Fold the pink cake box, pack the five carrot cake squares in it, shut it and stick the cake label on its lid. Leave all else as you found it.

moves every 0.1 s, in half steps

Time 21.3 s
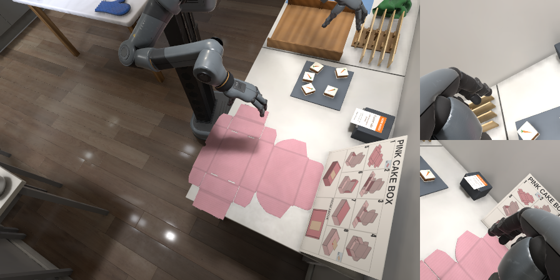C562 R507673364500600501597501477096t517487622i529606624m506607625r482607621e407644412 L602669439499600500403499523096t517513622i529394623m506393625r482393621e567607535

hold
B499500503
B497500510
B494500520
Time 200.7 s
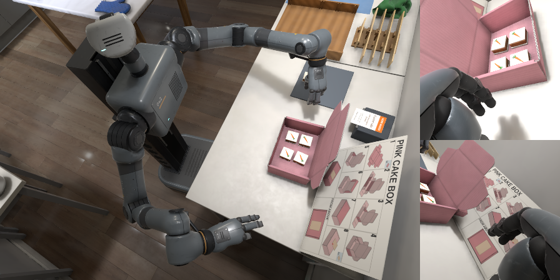C562 R495696264532594510590466526096t516487622i529606624m506607625r487540567e395713285 L574715399501599510486490599059t517491624i527416625m506416625r487460566e504685469

L508504600492434498500
L505508603495432497500
L503510602495432497500
L503508602494432499500
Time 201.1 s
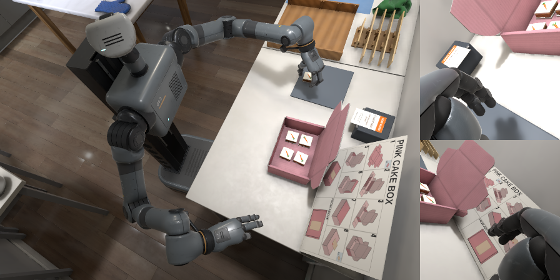C562 R494696264532594510590466526096t516487622i529606624m506607625r487540567e395713285 L575716421499600505439495579059t517491624i527416625m506416625r487460566e491687487

L504506600494434499500
L504506591495438497500
L504508576497448498500
L501504545498470499500e478496517
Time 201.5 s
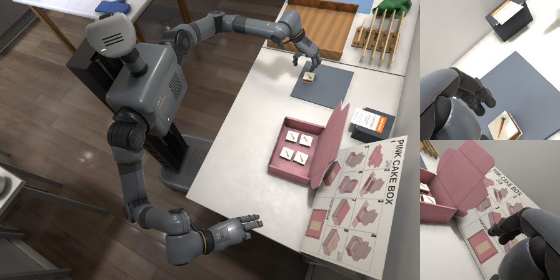C562 R494696264533594510590466526096t516487622i529606624m506607625r487540567e395713285 L577717440499600500410499545059t517491624i527416625m506416625r487460566e480687496

L501502514e493494508
hold
hold
hold
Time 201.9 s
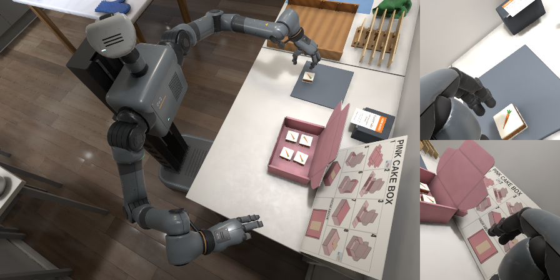C562 R494696264532594510590466526096t516487622i529606624m506607625r487540567e395713284 L577718442500600500409500541059t517491624i527416625m506416625r487460566e479686497

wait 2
L500502500
hold
L500502500
hold
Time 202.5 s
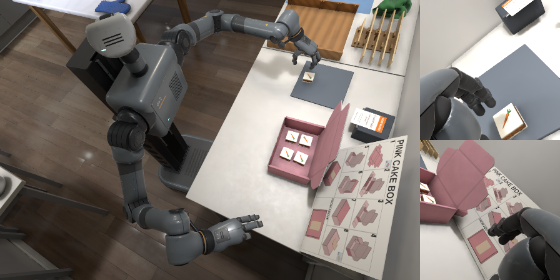C562 R494696264532594510590466526096t516487622i529606624m506607625r487540567e395713284 L577718442500600500409500541059t517491624i527416625m506416625r487460566e479687497

hold
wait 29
L504504498
L522524490
L541546482500498500500
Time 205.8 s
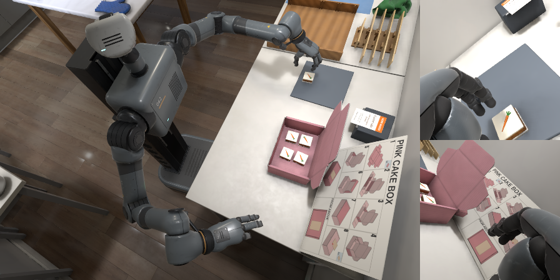C562 R494696264533594510590466526096t516487622i529606624m506607625r487540567e395713284 L580721440499600500409499541059t517491624i527416625m506416625r487460566e480688496

L541558482
L529558487
L513556494
L505552499
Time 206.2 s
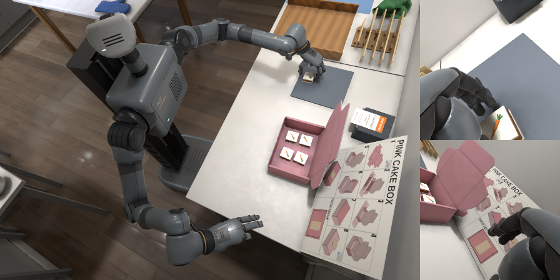C562 R494696264532594510590466526096t516487622i529606624m506607625r487540567e395713284 L586734438499600500408499540059t517491624i527416625m506416625r487460566e484693490

L502532501
hold
hold
hold
hold
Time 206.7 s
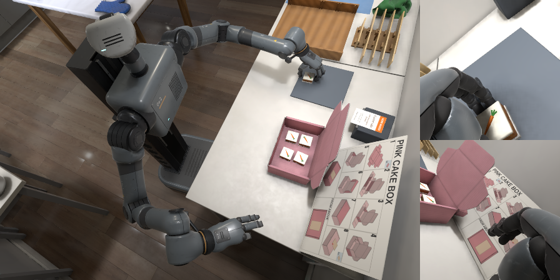C562 R494696264532594510590466526096t516487622i529606624m506607625r487540567e395713284 L586737438500600500408500540059t517491624i527416625m506416625r487460566e484695489

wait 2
Lt500499500i500501500m500501500
Lt500494500i499506500m500507500
Lt500488500i499512500m500512500
Lt500489500i499512500m500511500
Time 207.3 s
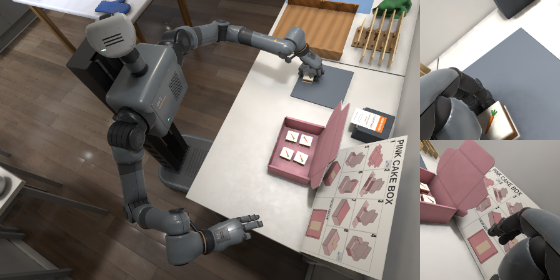C562 R494696264532594510590466526096t516487622i529606624m506607625r487540567e395713284 L586737438500600500408500540047t517486624i526422625m506422625r487460566e484695489

Lt500496500i500505500m500505500
Lt500497499i500500499m500501499
Lt501492499i500501499m500502499r500500498
Lt501491499r500500497
Lt501491499i500505500m500505499
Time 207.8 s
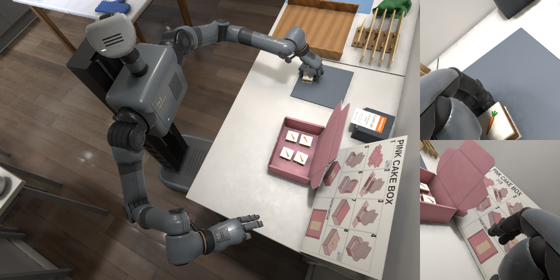C562 R495696264532594510590466526096t516487622i529606624m506607625r487540567e395713284 L586737438500600500408500540045t517485624i526423624m506424625r487460565e484695489

Lr500500497
Lr500500497
Lt500492499
Lr500500497
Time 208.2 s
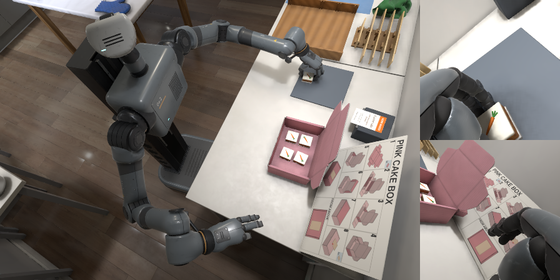C562 R495696264532594510590466526096t516487622i529606624m506607625r487540567e395713284 L586737438500600500408500540044t517485624i526424625m506424625r487460561e484695489

hold
hold
Lr500499498
hold
L499468497
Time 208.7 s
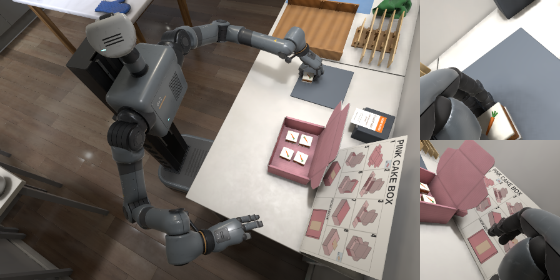C562 R495696264532594510590466526096t516487622i529606624m506607625r487540567e395713284 L586736438499600500408499540044t517485624i526424625m506424625r487459558e484695489

L498426492r500499499
L492420463
L484446425
L477468405
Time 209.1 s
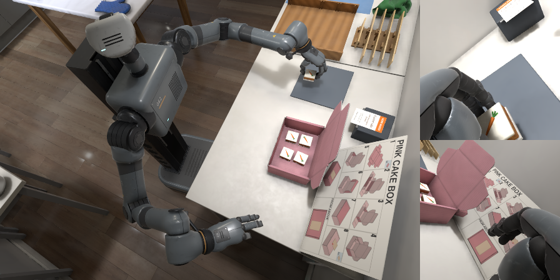C562 R494696264532594510590466526096t516487622i529606624m506607625r487540567e395713284 L583722427500600500408500540044t516485624i526424625m506424625r487458557e487691488

L476476400500502500500
L476478400
L477478398499502502500
L477478398
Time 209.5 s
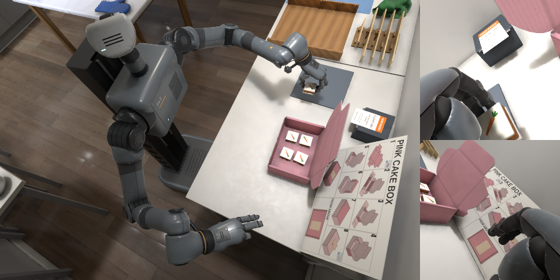C562 R494696264532594510590466526096t516487622i529606624m506607625r487540567e395713284 L578717405499600500409499541044t517485624i526424625m506424625r487458557e494693479

L476480400
L471482399500502500500
L466488401e529500447
L463494402
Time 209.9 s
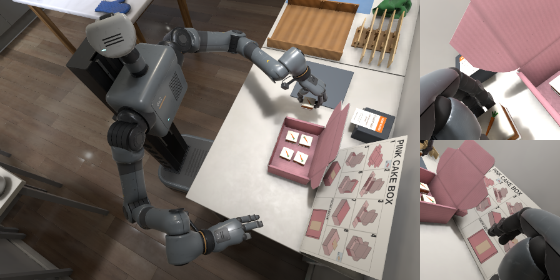C562 R494696264532594510590466526096t516487622i529606624m506607625r487540567e395713284 L571714383499600500409499542044t517485624i526424625m506424625r487458557e500694467

L461500400
L458502401
L457504403
L459502404
